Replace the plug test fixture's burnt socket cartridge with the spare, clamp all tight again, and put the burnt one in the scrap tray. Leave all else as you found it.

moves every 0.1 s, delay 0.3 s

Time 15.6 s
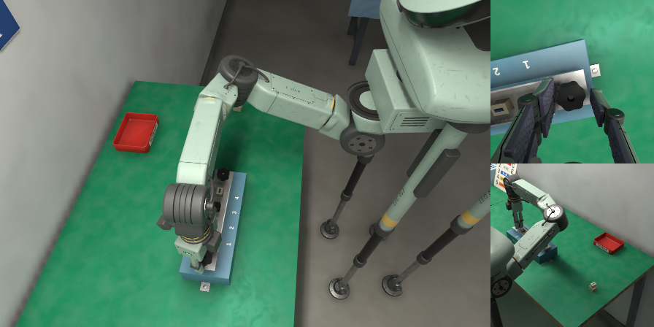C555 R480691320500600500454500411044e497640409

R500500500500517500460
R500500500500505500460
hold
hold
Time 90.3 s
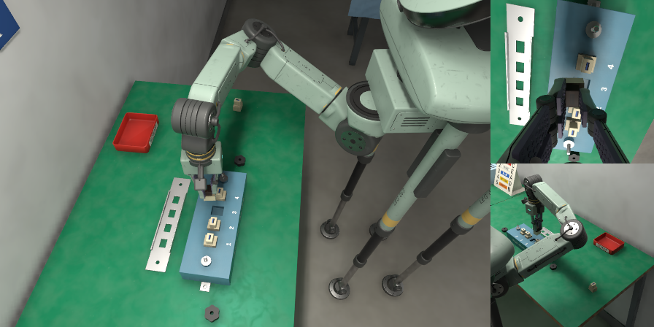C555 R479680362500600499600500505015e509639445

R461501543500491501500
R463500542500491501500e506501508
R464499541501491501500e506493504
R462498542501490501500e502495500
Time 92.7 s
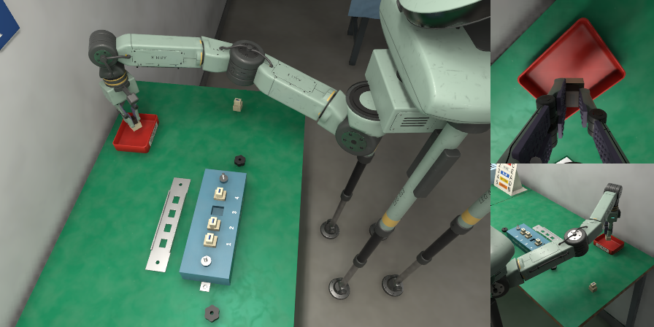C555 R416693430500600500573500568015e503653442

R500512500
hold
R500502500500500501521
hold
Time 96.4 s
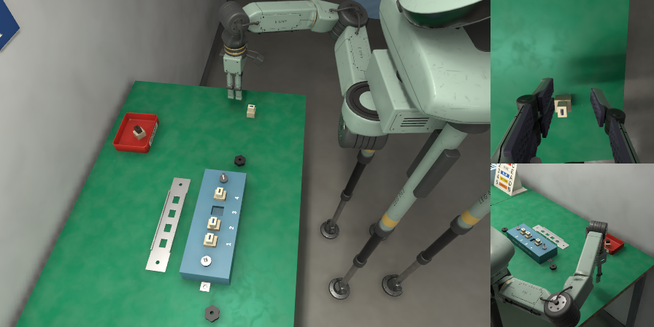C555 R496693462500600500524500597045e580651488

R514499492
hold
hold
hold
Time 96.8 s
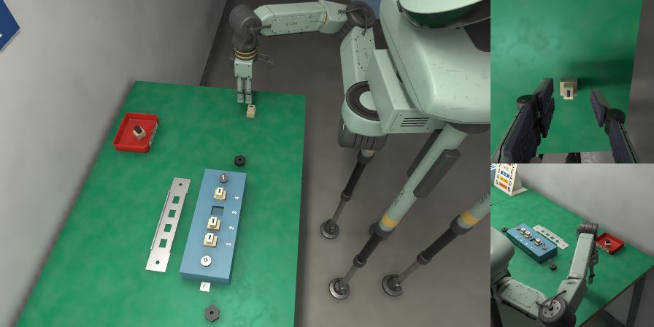C555 R503692457500600500519500598045e586652488

R503510497
R505519496500499500491
R504524496e506510502
R502522498e503508501
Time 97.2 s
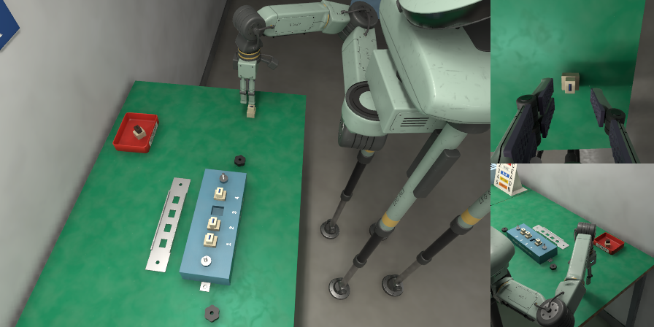C555 R506692456500600500518500598045e587652488

R500519499e502508502
R500515500e501508501
R500508501e501504501
R500503501
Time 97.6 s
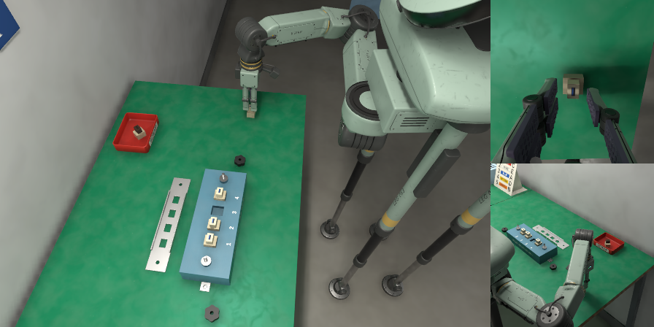C555 R507699454500600500517500599036e589656489

hold
R500501499500500500464
hold
R499500500
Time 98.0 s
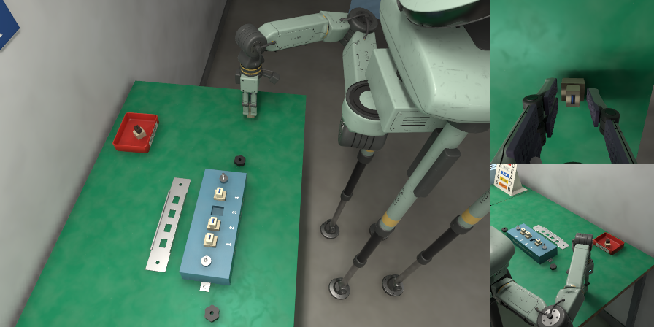C555 R507705454500600500517500599036e589658489

hold
hold
hold
hold
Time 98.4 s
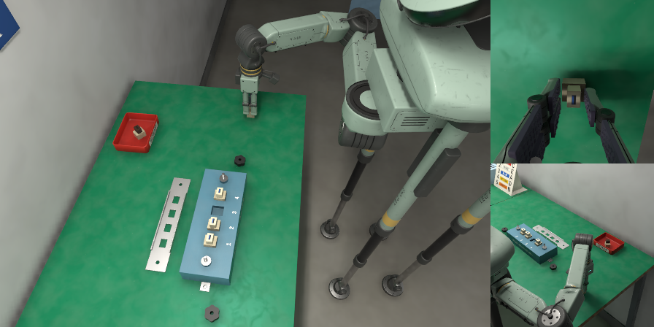C555 R507705454500600500517500599025e589658489

hold
hold
hold
R500487500500501500500
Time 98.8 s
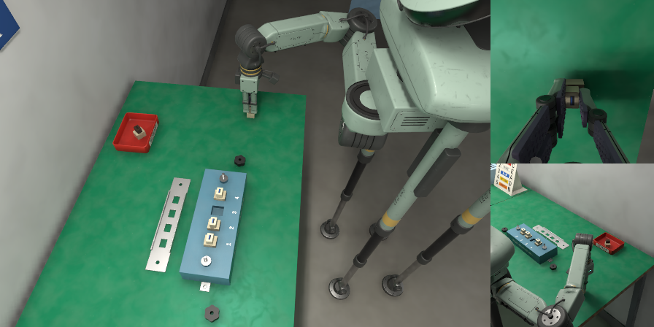C555 R507705454500600500517500599015e589658489

R501472500500504500500
R500459498500510500500
R499454493499516500500
R495457480499521500500e489463490
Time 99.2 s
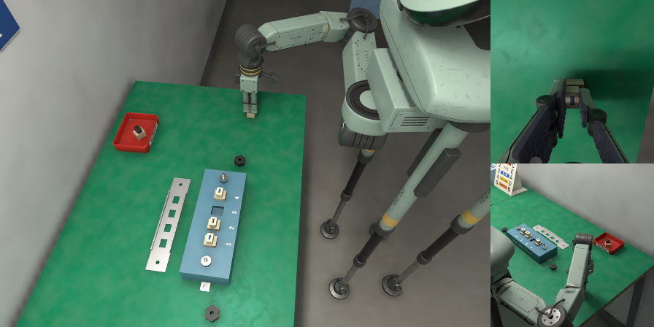C555 R507705454500600500517500599015e589657489

R492466467500524499500e483460487
R490480455500523499500e476466487
R489492450500521500500e467484493
R488497448499521500500e458495497
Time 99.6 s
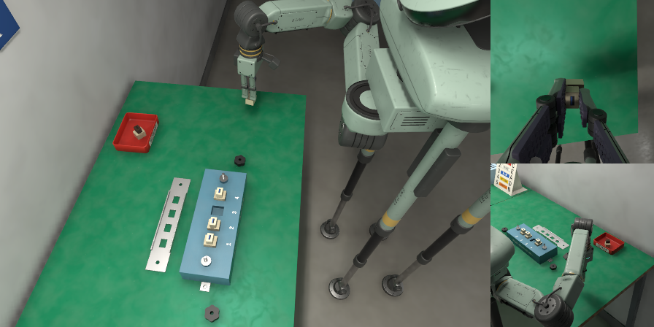C555 R506685451499600500537501593015e587645486

R487499448499520500500e455499496
R487500447499520500500e451500493
R487501446500520501500e453494487
R487500448499520501500e453493484
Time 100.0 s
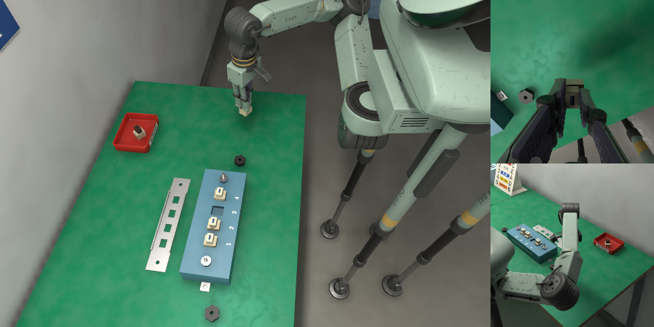C555 R502680431500600501565499576015e574636482

R488499447499520500500e450497481
R488498447499520500500e446506479
R489498447500520501500e447506474
R489499448500520501500e450505471
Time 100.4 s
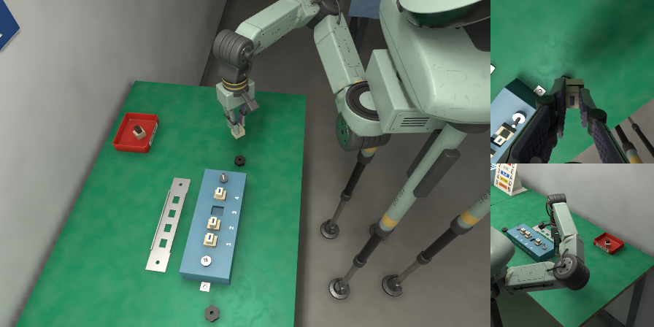C555 R497680412500600501582499557015e554633477

R489500448499520500500e456498467
R488501448499520500500e458500464
R487501448499521501500e462499461
R487504448499521501500e463505459
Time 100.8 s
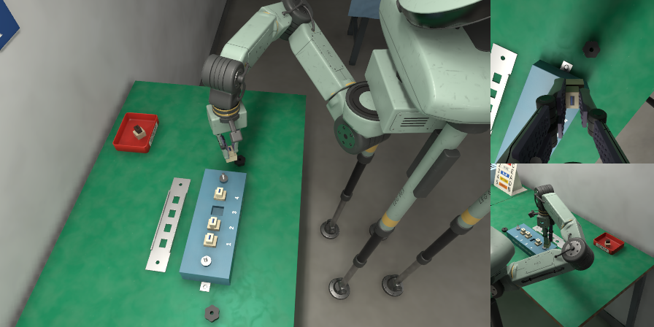C555 R493679389500600501595500532015e532634466

R488507450499520501500e468502459
R492515465500513501500
R496521484
R498522497499501500500
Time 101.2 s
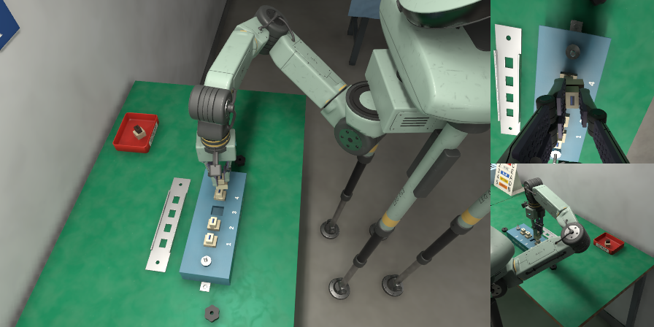C555 R487680365500600500600500499015e515634449

R499517500
R499509501
hold
hold
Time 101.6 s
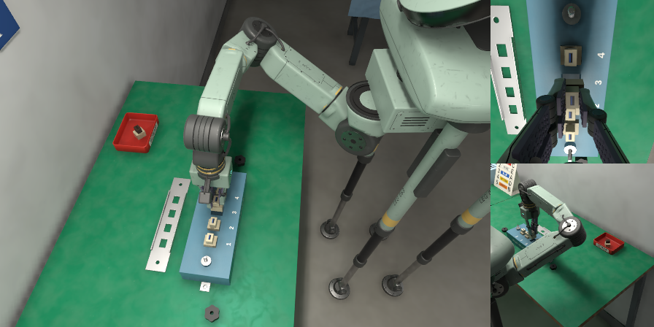C555 R485687356500600501599500487015e509636442

hold
R499502500
R498504499500501500500
hold
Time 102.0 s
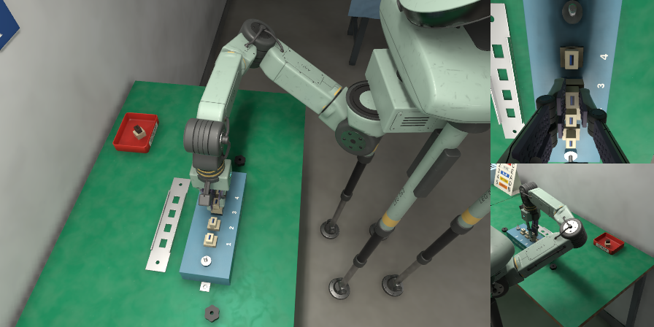C555 R485689356500600500599500487015e509637442

hold
hold
R500501501
R500502501
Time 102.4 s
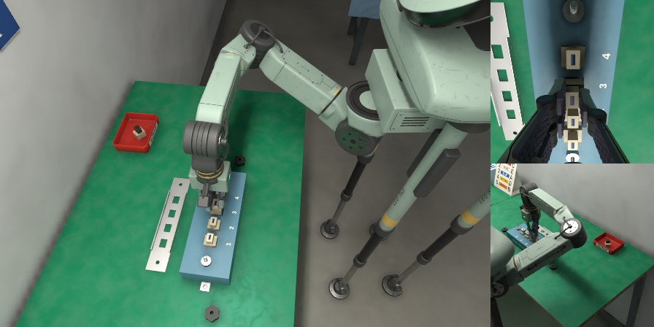C555 R484690355500600500599500487015e508638442

R500503501
R500504500
R500505500
R500506500
R500506500
